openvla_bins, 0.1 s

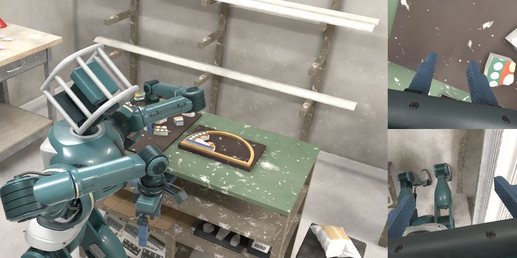R -116 257 1198, -8 86 50, -21 47 -85, 110. L -198 -3 2096, -8 86 50, 20 -48 86, 43. Base. Camera 1965, 8 -86 -50

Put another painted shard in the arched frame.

128 128 128 128 128 128 255 105 130 123 126 142 137 99 128 128 128
